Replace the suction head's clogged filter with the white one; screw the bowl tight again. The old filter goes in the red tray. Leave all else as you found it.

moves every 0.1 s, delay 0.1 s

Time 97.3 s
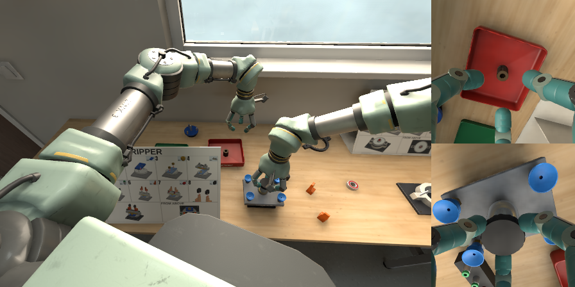C549 R550637324499600497438502579037t500473646i524511646m477513646e594531296 L530622382500600500575500434044t500530647i526485647m474485647e472547344 E521549

R500501499500564500500t499530484i468483480m532478477
R500501499500567500500t499532482i465481476m535476474
R500500498500567500500t499532482
R500500498500568500500t499531483
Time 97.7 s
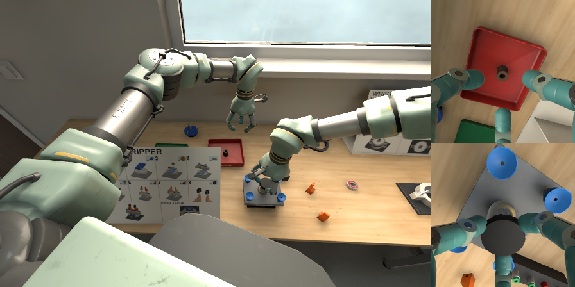C549 R550637325497600498511502599037t500474646i524511646m477513645e597534295 L530623382500600500575500434044t500530647i526485647m474485647e472547344 E521549

R500500498500568500500t499531483
R500500498500568500500
R500500498500568500500
R500500498500568500500
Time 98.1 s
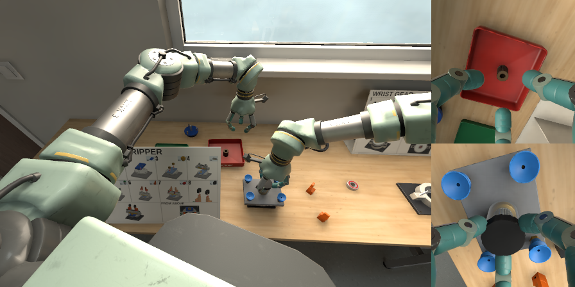C549 R550637324497600501580502560037t500474646i524512646m477513645e600537294 L530623382500600500575500434044t500530647i526485647m474485647e472547344 E521549

R500500498500568500500
R499500498500567500500
R499500498500567500500
R499500498500567500500
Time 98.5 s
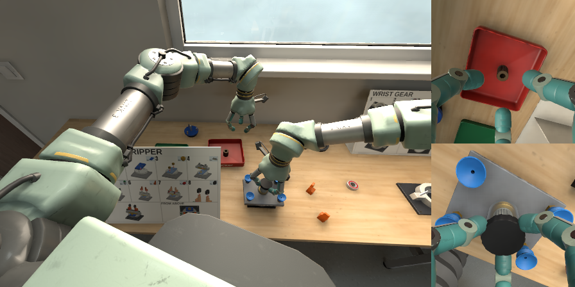C549 R550637324499600503599502484037t500474646i524512646m477513645e602540293 L530623382500600500575500434044t500530647i526485647m474485647e472547344 E521549

R499500498500568500500t499532482i465482476m534476475
R499500498500568500500t499531483
R500500498500568500500
R500500498500567500500
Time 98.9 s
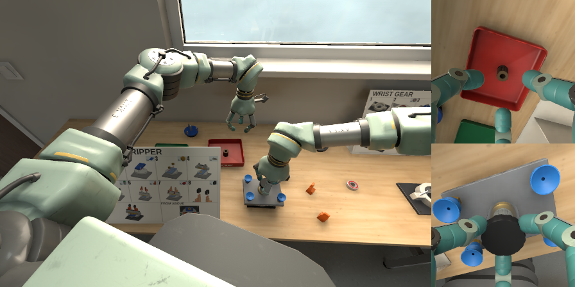C549 R550637324501600503556502417037t500474646i523512646m477513645e603544293 L530623382500600500575500434044t500530647i526485647m474485647e472547344 E521549

R499500498500567500500
R499500498500567500500
R499500498500568500500
R500500498500568500500
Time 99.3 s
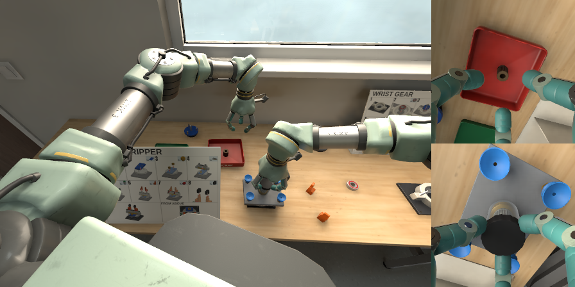C549 R550637324503600501488502401037t500474646i523512646m477513645e605550292 L530623382500600500575500434044t500530647i526485647m474485647e472547344 E521549

R500500498500567499500
R500500498500567499500
R499499498500567500500t499531483m533477477e501517498
R500500498500567500500
